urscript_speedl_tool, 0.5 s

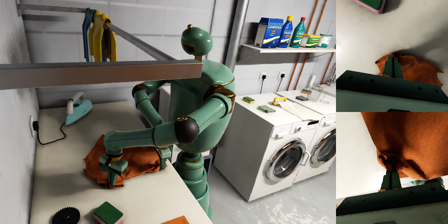R 35 724 870, 7 100 2, -34 1 94, 4. L -179 711 731, -7 100 -4, -91 -5 42, 3. Base. Camera 1638, 4 44 90, 100 -9 0

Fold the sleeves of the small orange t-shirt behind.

speedl(in_tool([-0.021, 0.006, -0.028, 0.05, -0.05, -0.09]), a=5) # right
rq_move(252) # right
speedl(in_tool([0.001, -0.017, -0.012, 0.00, -0.02, 0.11]), a=5) # left
rq_move(248) # left
set_base([0.000, 0.000, 0.000])
